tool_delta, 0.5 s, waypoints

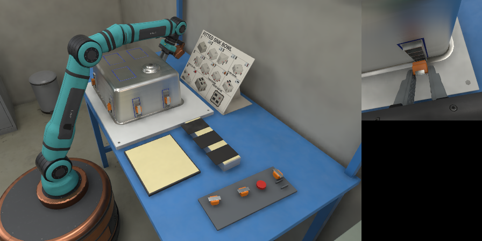R -118 723 1438, -44 86 -26, -50 0 87, 23. Base. Camera 794, 0 63 78, 100 0 0

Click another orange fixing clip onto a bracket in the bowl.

R499500504500500500477 B500500500
